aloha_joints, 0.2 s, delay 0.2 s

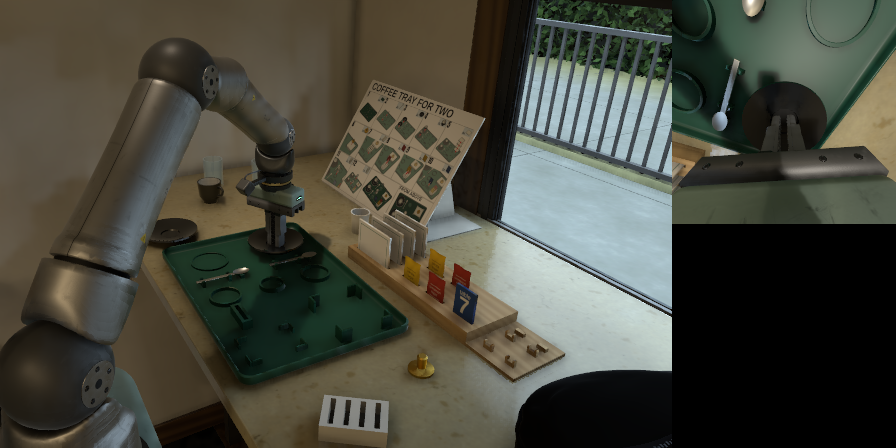R joints -41 41 2 82 -1 56 13, 490 401 23, 0 1 -100, -49 87 1, 9. Torso joints 521. Base. Camera 35 -559 566, 48 77 -43, 86 -52 3
[-0.709, 0.721, 0.028, 1.431, -0.017, 0.981, 0.230, 0.08, 0.521, 0.000, 0.000, 0.000]

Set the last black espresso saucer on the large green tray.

[-0.709, 0.699, 0.030, 1.422, -0.016, 1.012, 0.231, 0.08, 0.521, 0.000, 0.000, 0.000]
